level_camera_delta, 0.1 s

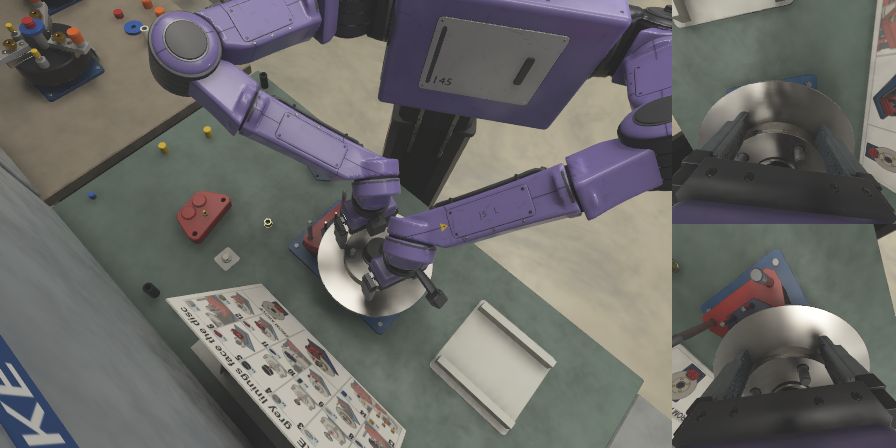R 93 780 363, 1 100 0, 91 -1 42, 94. L 145 779 254, 1 100 0, -90 1 -44, 94. Base. Camera 888, 4 90 44, 100 -5 0

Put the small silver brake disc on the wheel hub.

R504496494496498499500 L491497511503498502500 B500500500
